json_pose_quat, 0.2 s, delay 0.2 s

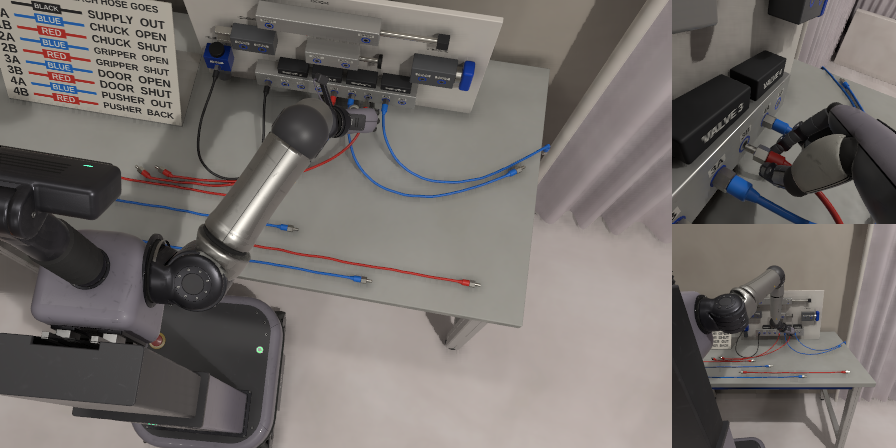R 535 -402 852, 57 -3 -82, -7 -100 -1, 3, tips 13 27 104, 15 48 105, 5 38 52, -8 36 47. Base. Camera -178 -425 2281, 30 4 -95, 9 -100 -2
{"arm": {"position": [0.535, -0.402, 0.852], "rotation": [0.007, 0.953, -0.034, 0.302], "gripper": 0.003, "thumb": [0.013, 0.027, 0.104], "index": [0.015, 0.048, 0.105], "middle": [0.005, 0.038, 0.052], "ring": [-0.008, 0.036, 0.047]}, "base": [0.000, 0.000, 0.000]}

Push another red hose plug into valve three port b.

{"arm": {"position": [0.541, -0.402, 0.853], "gripper": 0.000, "thumb": [0.014, 0.039, 0.101], "index": [0.016, 0.036, 0.101], "ring": [-0.008, 0.035, 0.048]}}
